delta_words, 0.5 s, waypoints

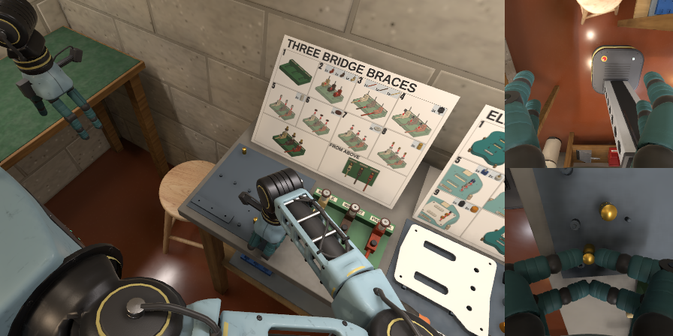R 61 699 298, 0 100 -1, 60 0 80, 7, tips 19 -12 109, 19 12 109, -19 6 108, -19 -6 108. L -392 506 500, 0 100 0, 86 0 -52, 112, tips 19 66 131, 19 -66 131, -19 -66 131, -19 66 131. Base. Camera 1553, 2 81 59, 100 -2 0

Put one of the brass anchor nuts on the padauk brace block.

R right 2 up 14 tipaway 1 close 7t500504498i500495497m500497498r500503498 L right 0 tipaway 0 B500500500
